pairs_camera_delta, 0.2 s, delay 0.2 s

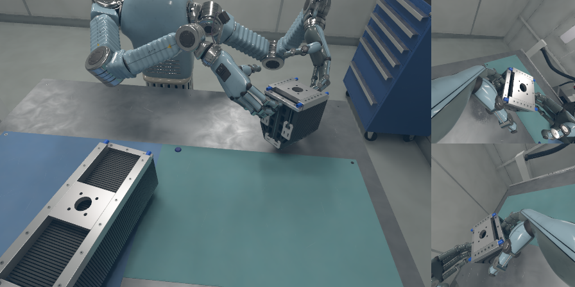R 142 -158 745, 79 -6 61, 34 88 -34, 108, tips 16 23 126, 25 154 127, 6 155 127, -11 156 122, -28 156 103. L 256 -217 803, -85 51 -12, -53 -84 12, 108, tips 16 -23 126, 25 -155 127, 6 -155 127, -11 -156 122, -28 -156 103. Camera 622, 3 -69 -72

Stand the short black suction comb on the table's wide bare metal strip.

R: position x=+24 y=-41 z=+51 rotation rx=+2.8 ry=-3.3 rz=-7.0 grip=-8 index index_x=+4 index_y=-20 index_z=+6 middle middle_x=+0 middle_y=-1 middle_z=+0 | L: position x=+14 y=-27 z=+39 rotation rx=-2.1 ry=+3.8 rz=+3.6 grip=-7 index index_x=+6 index_y=+13 index_z=+5 middle middle_x=+0 middle_y=+0 middle_z=+0
